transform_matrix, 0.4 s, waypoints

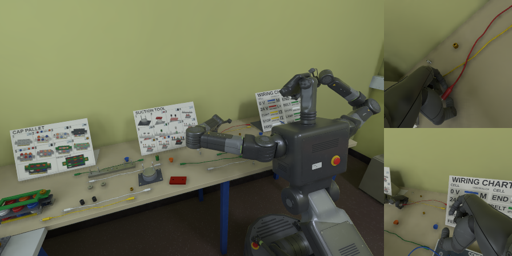R 419 -195 1069, 0 64 -77, 100 1 0, 19, tips 17 23 107, 17 70 108, 6 44 74, -9 40 66, -22 39 59. L 594 258 776, 0 0 -100, -100 1 0, 11, tips 17 -28 107, 17 -65 108, 6 -43 74, -10 -41 66, -21 -39 60. Base. Camera -521 705 1496, 86 -22 -46, -28 -96 -6
right matrix: -0.003 1.000 -0.005 0.419 0.765 0.005 0.644 -0.195 0.644 -0.002 -0.765 1.069; gripper: 0.019; thumb: 0.017 0.023 0.107; index: 0.017 0.070 0.108; middle: 0.006 0.044 0.074; ring: -0.009 0.040 0.066; little: -0.022 0.039 0.059
left matrix: -0.012 -1.000 0.001 0.594 -1.000 0.012 -0.001 0.258 0.001 -0.001 -1.000 0.776; gripper: 0.011; thumb: 0.017 -0.028 0.107; index: 0.017 -0.065 0.108; middle: 0.006 -0.043 0.074; ring: -0.010 -0.041 0.066; little: -0.021 -0.039 0.060
base: 0.000 0.000 0.000

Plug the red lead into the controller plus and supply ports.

right matrix: 0.008 1.000 -0.004 0.419 0.759 -0.003 0.651 -0.195 0.651 -0.008 -0.759 1.069; ring: -0.009 0.040 0.064; little: -0.021 0.039 0.058
left matrix: -0.012 -1.000 0.001 0.594 -1.000 0.012 0.000 0.259 0.000 -0.001 -1.000 0.774; gripper: 0.004; thumb: 0.017 -0.033 0.107; index: 0.017 -0.060 0.108; ring: -0.010 -0.041 0.065
base: 0.000 0.000 -0.001
